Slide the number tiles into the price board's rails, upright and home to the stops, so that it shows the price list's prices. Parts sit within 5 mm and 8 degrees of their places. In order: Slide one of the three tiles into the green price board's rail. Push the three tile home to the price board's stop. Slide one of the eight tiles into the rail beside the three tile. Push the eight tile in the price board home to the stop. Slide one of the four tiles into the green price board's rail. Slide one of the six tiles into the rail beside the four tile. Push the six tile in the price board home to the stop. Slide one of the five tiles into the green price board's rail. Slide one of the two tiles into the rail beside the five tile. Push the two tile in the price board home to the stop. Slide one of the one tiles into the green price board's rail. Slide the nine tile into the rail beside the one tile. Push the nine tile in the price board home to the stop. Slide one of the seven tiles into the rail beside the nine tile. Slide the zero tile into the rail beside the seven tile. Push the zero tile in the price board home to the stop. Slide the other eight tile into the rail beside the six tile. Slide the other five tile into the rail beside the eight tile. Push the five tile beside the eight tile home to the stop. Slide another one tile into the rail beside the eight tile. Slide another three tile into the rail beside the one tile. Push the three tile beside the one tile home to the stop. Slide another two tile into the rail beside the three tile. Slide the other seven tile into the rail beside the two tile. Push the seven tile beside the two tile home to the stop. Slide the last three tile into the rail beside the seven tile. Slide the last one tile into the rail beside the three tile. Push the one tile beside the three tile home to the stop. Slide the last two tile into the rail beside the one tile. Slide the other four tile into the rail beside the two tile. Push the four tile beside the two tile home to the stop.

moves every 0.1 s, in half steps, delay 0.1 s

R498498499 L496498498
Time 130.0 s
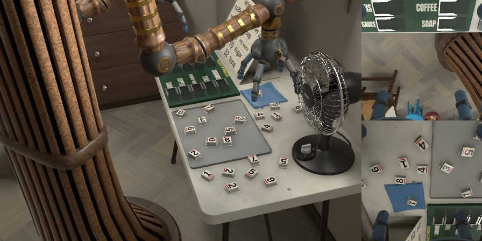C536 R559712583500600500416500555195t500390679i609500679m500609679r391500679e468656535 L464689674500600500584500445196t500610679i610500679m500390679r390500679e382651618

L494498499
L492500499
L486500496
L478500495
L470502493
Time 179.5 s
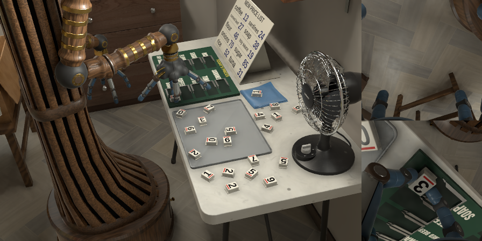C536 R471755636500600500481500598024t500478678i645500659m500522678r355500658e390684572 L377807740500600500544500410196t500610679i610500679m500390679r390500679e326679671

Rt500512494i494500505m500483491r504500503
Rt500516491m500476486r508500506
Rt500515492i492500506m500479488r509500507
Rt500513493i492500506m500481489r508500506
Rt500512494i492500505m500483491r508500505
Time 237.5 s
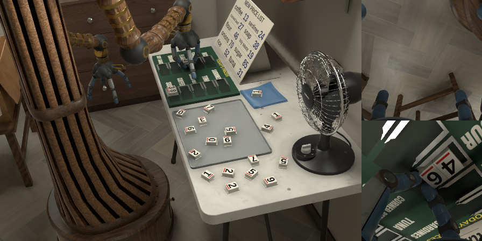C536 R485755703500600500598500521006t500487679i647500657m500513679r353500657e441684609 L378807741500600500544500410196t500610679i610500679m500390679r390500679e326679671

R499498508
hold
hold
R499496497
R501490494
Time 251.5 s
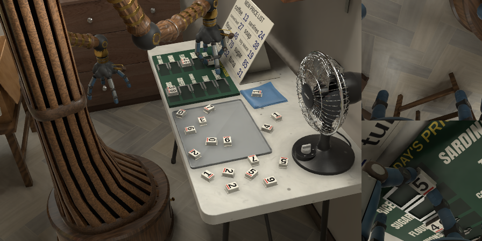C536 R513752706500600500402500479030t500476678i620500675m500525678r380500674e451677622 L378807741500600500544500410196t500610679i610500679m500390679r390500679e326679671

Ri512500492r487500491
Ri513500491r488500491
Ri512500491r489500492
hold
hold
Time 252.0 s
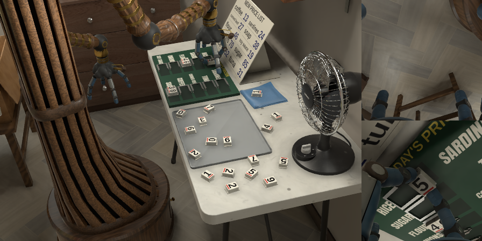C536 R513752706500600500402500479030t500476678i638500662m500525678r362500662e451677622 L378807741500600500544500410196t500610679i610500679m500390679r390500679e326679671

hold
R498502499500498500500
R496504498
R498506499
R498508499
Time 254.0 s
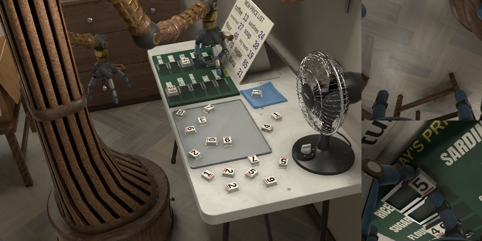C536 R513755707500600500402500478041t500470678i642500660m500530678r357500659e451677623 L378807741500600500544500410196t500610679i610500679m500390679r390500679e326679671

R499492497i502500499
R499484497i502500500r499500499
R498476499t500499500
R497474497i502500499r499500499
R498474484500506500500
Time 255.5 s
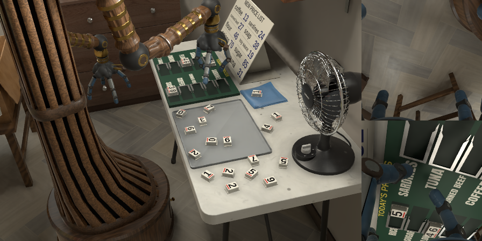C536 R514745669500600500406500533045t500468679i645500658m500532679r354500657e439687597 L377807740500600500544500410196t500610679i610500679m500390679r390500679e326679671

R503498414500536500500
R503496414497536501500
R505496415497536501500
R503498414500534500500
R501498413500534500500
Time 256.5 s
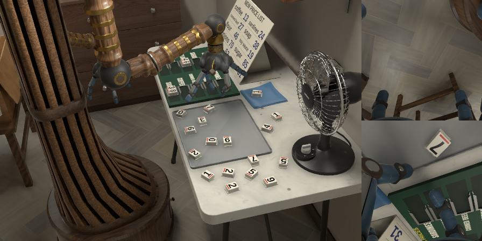C536 R516744622500600500449500586045t500468679i645500658m500532679r354500657e424689575 L378807740500600500544500410196t500610679i610500679m500390679r390500679e326679671

R502502416500534500500
R501500413500536500500
R499498414500536500500
R500500415497534501500
R504502417497534501500
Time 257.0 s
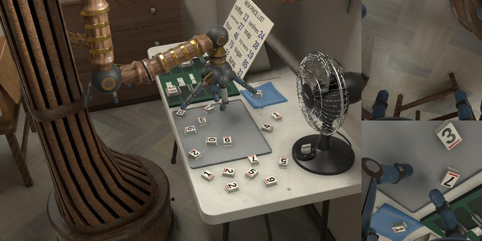C536 R517745599500600500481500598045t500468679i645500658m500532679r354500657e418689568 L378807740500600500544500410196t500610679i610500679m500390679r390500679e326679671

R504502417500536500500
R501502418500536500500
R502502416500534500500
R502502416498534499500
R501502418498536499500
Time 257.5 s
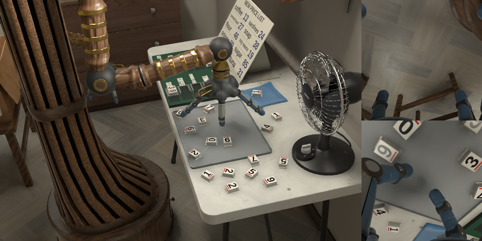C536 R518745576500600501515499599045t500468679i645500658m500532679r354500657e415688566 L378807740500600500544500410196t500610679i610500679m500390679r390500679e326679671

R500502417498536499500
R500502415500534500500
R502502416500534500500
R501502418498536499500
R501502418498536499500
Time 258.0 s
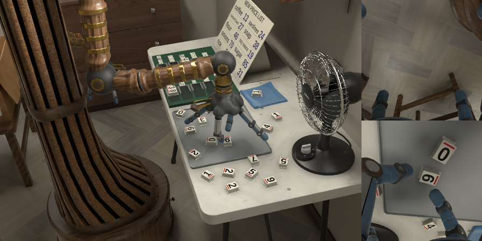C536 R518746553500600501548499588045t500468679i645500658m500532679r354500657e417689568 L378807740500600500544500410196t500610679i610500679m500390679r390500679e326679671

R500502415498536499500
R502502416498534499500
R500504417497534501500
R500506417497536501500
R500508417498536499500
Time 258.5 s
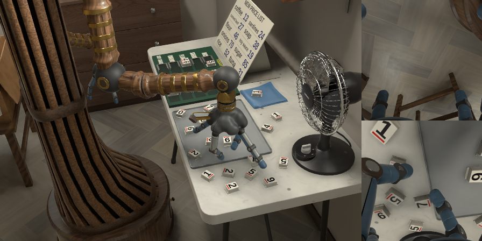C536 R519748529500600501575500567045t500468679i645500658m500532679r354500657e425689572 L378807740500600500544500410196t500610679i610500679m500390679r390500679e326679671

R502510416498534499500
R501510418498534499500
R501512424497532501500
R501514435497528501500
R503512449496522498500
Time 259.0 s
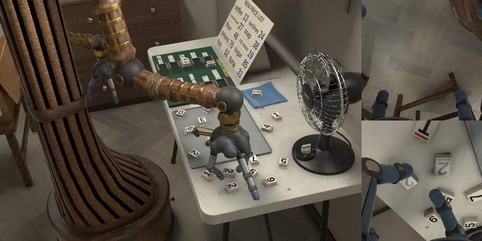C536 R519751509500600502591499543045t500468679i645500658m500532679r354500657e439689575 L378807740500600500544500410196t500610679i610500679m500390679r390500679e326679671

R501510468496514498500
R499508482497508501500
R501504494
hold
hold
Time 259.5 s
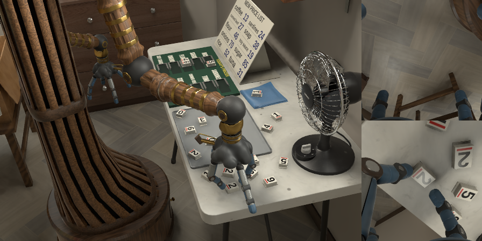C536 R520754503500600501594500533045t500468679i645500658m500532679r354500657e446687575 L378807740500600500544500410196t500610679i610500679m500390679r390500679e326679671

hold
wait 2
R497498501
hold
hold
R497504503
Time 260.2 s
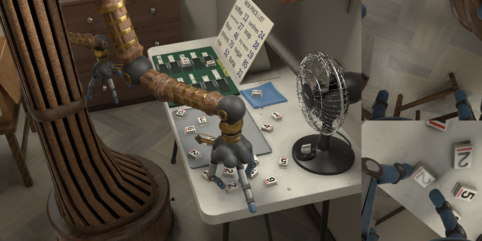C536 R520754503500600500594500533045t500468679i645500658m500532679r354500657e446687575 L378807740500600500544500410196t500610679i610500679m500390679r390500679e326679671

R497510503
R497514503
R497514503
R497514503
R498510504
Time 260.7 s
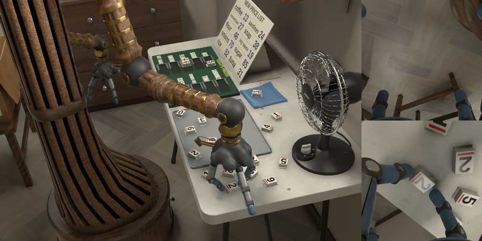C536 R519758503500600500594500533045t500468679i645500658m500532679r354500657e444688575 L378807740500600500544500410196t500610679i610500679m500390679r390500679e326679671

R499504502
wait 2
Rt500503500m500497500
Rt500505500m500495500
Rt500505500m500495500
Rt500501499m500498499
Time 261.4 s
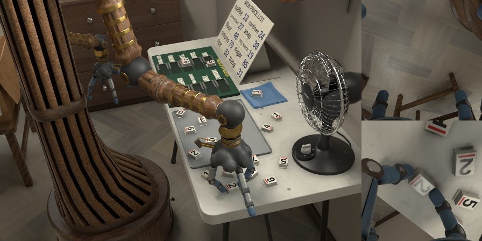C536 R519758504500600500594500533038t500471679i645500658m500529679r354500657e444688575 L378807740500600500544500410196t500610679i610500679m500390679r390500679e326679671

Rt500508496i499500501m500487494r502500502
Rt500502500i501500499m500498500r501500500
Rt500507497i499500500m500489495r501500501
Rt500518491i497500503m500475486r503500503
Rt500525484i493500506m500464475r506500505
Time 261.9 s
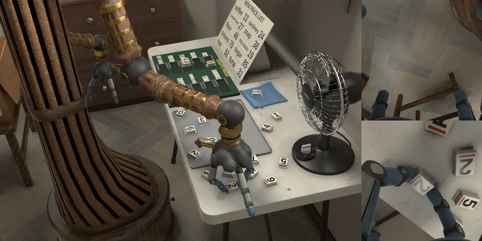C536 R519758504500600500594500533031t500474678i643500660m500525678r357500661e444688575 L378807740500600500544500410196t500610679i610500679m500390679r390500679e326679671

R499492502t500522487i492500506m500468480r509500507
R499484502t500521488i491500507m501470481r509500507
R497478501t500520489i493500505m501470482r508500506
R497474503i493500505r507500505
R499472517i496500502r504500503
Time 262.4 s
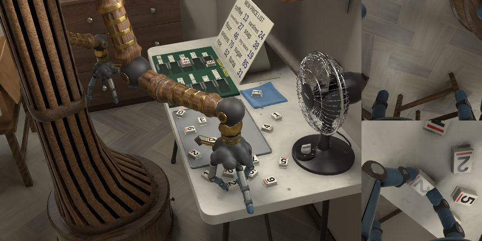C536 R519755504500600500594500533029t500475677i632500669m500524677r368500669e444688575 L378807740500600500544500410196t500610679i610500679m500390679r390500679e326679671

R497474536500502500500i497500502m500471483
R496478559
R496482579t500519489i495500503m500472483
R495484590i497500502
R497488595503502499500m500472484
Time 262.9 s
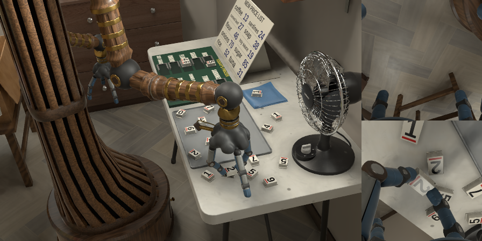C536 R519749516500600499595500532029t500475677i628500672m500524677r371500671e433689574 L378807740500600500544500410196t500610679i610500679m500390679r390500679e326679671

R496490599i499500500
R494492602502502501500t500518490i500500499
R494494602i499500500m500473484e461496480
R497494601i496500502
R498494600504502500500i494500503m500474485
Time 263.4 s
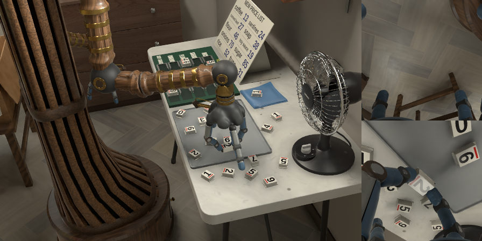C536 R518747544500600499595500531029t500475677i625500673m500524677r371500671e418689569 L378807740500600500544500410196t500610679i610500679m500390679r390500679e326679671

R498494600
R498494600502502501500
R500494598t500517490i496500501
R499494600
R498496600503502499500
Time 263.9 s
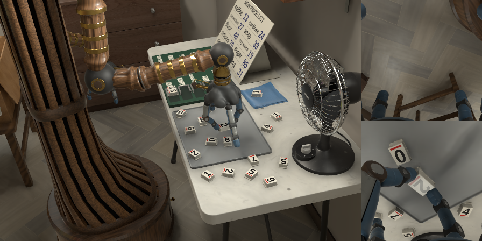C536 R518745574500600499596500529029t500475677i617500676m500524677r371500671e415689568 L378807740500600500544500410196t500610679i610500679m500390679r390500679e326679671

R495498601
R495498601502502501500
R495496601
R496498599
R496498599502502501500
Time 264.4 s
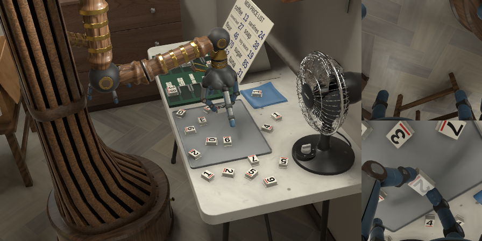C536 R517744602500600500596500527029t500475677i616500677m500524677r371500671e420689572 L378807740500600500544500410196t500610679i610500679m500390679r390500679e326679671

R495498594
R495500596
R494500598503502499500
R496500599
R496502597
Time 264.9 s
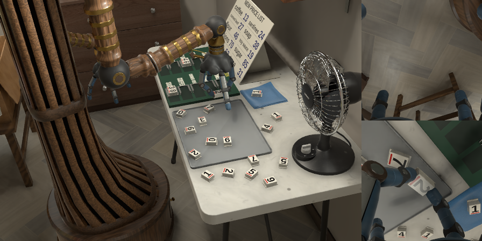C536 R516745630500600500597500525029t500475677i616500676m500524677r371500671e428689580 L378807740500600500544500410196t500610679i610500679m500390679r390500679e326679671

R498502600
R496502597500502500500
R497502595
R500502594503502499500
R499502596
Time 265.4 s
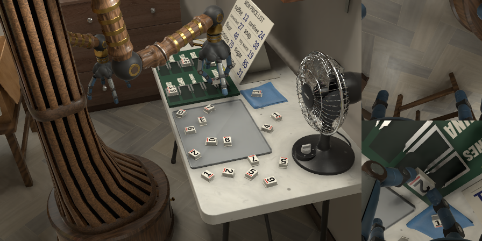C536 R516746657500600499597500524029t500475677i616500676m500524677r371500671e438688592 L378807740500600500544500410196t500610679i610500679m500390679r390500679e326679671

R496502599
R498502600502502501500
R497502601
R499506596503502499500
R497510586
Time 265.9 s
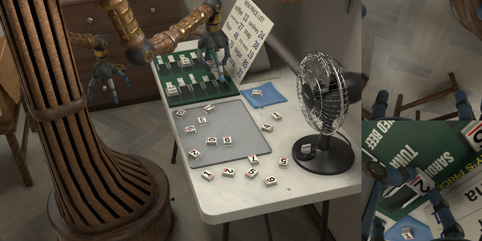C536 R515747683500600499598501522029t500475677i616500676m500524677r371500671e447684605 L378807741500600500544500410196t500610679i610500679m500390679r390500679e326679671

R495512566
R496514544
R499516522e502492521
R500514504
R501508498
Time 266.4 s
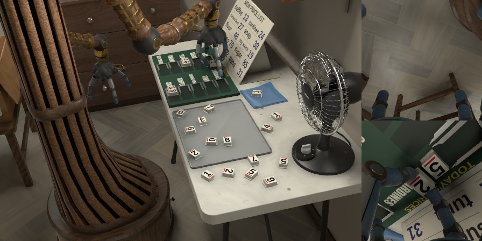C536 R515752700500600500598500522029t500475677i616500676m500524677r371500671e451679617 L377807741500600500544500410196t500610679i610500679m500390679r390500679e326679671

hold
hold
hold
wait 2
R500498496
hold
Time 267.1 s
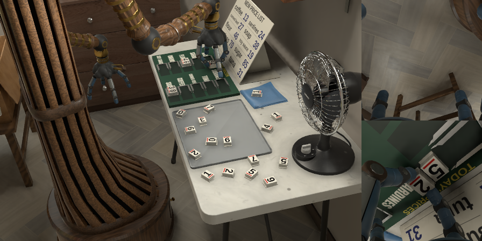C536 R515752699500600500598500522029t500475677i616500676m500524677r371500671e451680616 L377807741500600500544500410196t500610679i610500679m500390679r390500679e326679671

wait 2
Rt500518490i512500493m501473484r493500495
Ri514500492
Ri514500492
Ri513500491m500473484r494500495
Ri511500491r494500495
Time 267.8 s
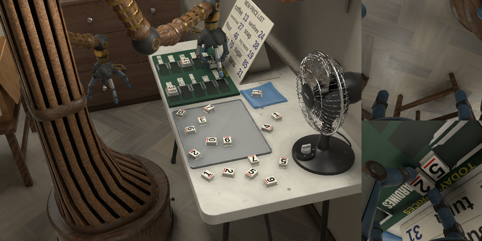C536 R515752699500600500598500522029t500475677i629500669m500524677r364500666e451680616 L378807741500600500544500410196t500610679i610500679m500390679r390500679e326679671

Ri509500493r494500495
Rr494500495
Rr494500495
hold
hold
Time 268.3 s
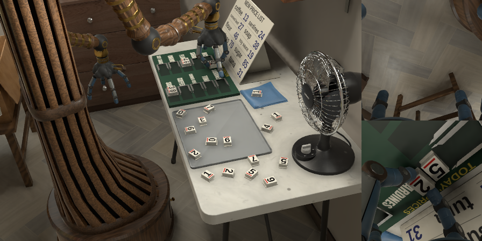C536 R515752699500600500598500522029t500475677i640500661m500524677r359500662e451680616 L378807741500600500544500410196t500610679i610500679m500390679r390500679e326679671

R498502499
R496504498
R496506498
R497508501
R497504507
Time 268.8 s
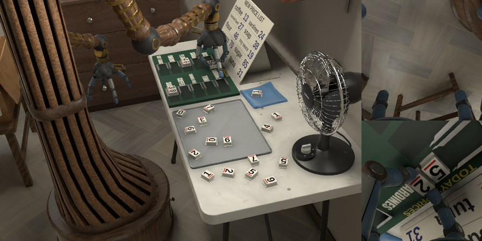C536 R515754699500600500598500522029t500475677i640500661m500524677r357500660e451680616 L377807741500600500544500410196t500610679i610500679m500390679r390500679e326679671

R494500513
R494498515
R495498517500502500500
R495498517
R497500516
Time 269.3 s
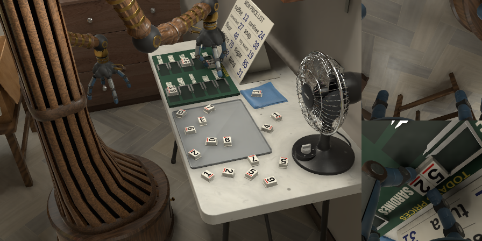C536 R513754704500600500598500521029t500475677i640500661m500524677r357500660e452678620 L377807741500600500544500410196t500610679i610500679m500390679r390500679e326679671

R498498514
R495498511
R496498505
hold
hold
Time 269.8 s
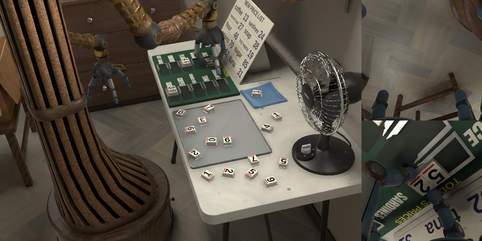C536 R513754707500600500598500521029t500475677i640500661m500524677r357500660e453677622 L378807741500600500544500410196t500610679i610500679m500390679r390500679e326679671

hold
Rt500509495m500486493r497500497
Rt500501500m500499500r499500500
Rt500499500m500501500
Rt500499500m500502500
Rt500498499m500502499
Rt500498499m500502499r499500499
Rt500497500m500502500
Rt500498500i501500500m500503500
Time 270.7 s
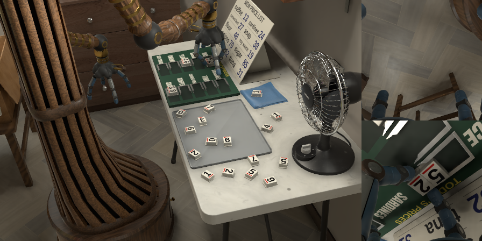C536 R513754707500600500598500521036t500472677i640500661m500528677r358500661e453677622 L377807741500600500544500410196t500610679i610500679m500390679r390500679e326679671

R501498494t500498501i502500499m500503501r497500497
R501498487t500498501i501500500m500503501r496500496
R503498477t500498501i502500500r495500496
R506498468
R506500466i503500498
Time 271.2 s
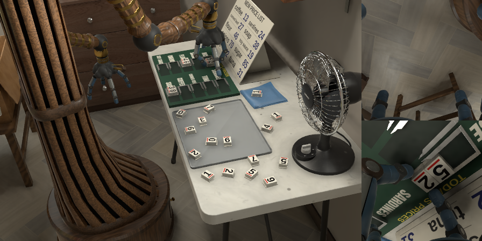C536 R514754703500600500598500521043t500469678i644500659m500531678r358500661e452679619 L378807741500600500544500410196t500610679i610500679m500390679r390500679e326679671

R505500474r496500496
R503500484m500501500
R501498494t500499500i503500497r497500497
Rr495500496
hold
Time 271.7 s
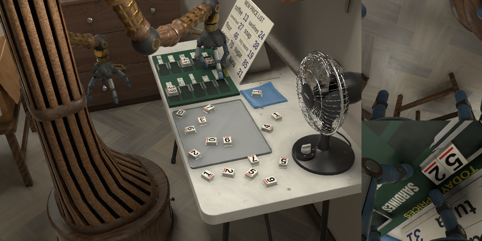C536 R514755699500600500598500521045t500468678i644500660m500532678r357500660e451680616 L377807741500600500544500410196t500610679i610500679m500390679r390500679e326679671

Rr497500497
Rt500505500i502500498m500495500
Rt500510500m500490500
Rt500511500m500489500
Rt500511500m500488500
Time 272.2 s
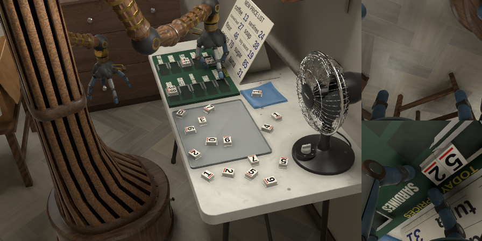C536 R514755699500600500598500521033t500474679i643500660m500527679r354500657e451680616 L378807741500600500544500410196t500610679i610500679m500390679r390500679e326679671

Rt500511500m500488500
Rt500507496i502500498m500489494r503500502
Rt500501500i503500497m500498500r500500501
Rt500502499m500496498
Rt500513494i501500499m500482490r503500503
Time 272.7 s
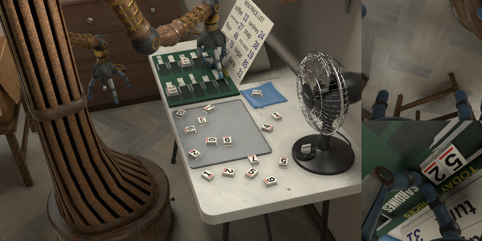C536 R514755699500600500598500521009t500485677i642500661m500514677r356500658e451680616 L377807741500600500544500410196t500610679i610500679m500390679r390500679e326679671

Rt500499501i504500496m500501501r499500499
Rt500499500i504500496m500499500r499500500
Rt500509494i502500498m500486491r503500503
Rt500500501i505500496m500501500r499500499
Rt500508496i502500498m500489493r504500503
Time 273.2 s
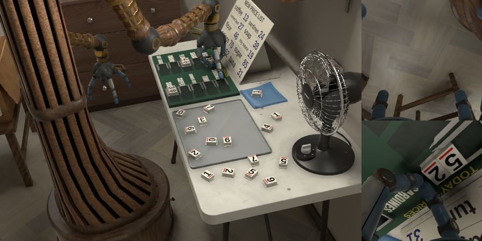C536 R514755699500600500598500521000t500491675i640500663m500506674r356500659e451680616 L378807741500600500544500410196t500610679i610500679m500390679r390500679e326679671

Rt500517489i499500501m500477483r505500504
Rt500519486i494500505m500473479r506500505
R497498501t500497502i506500495m500505503r492500493
R495498507t500505497i504500496m500494496r493500494
R494498513t500513492i500500499m500483488r498500498
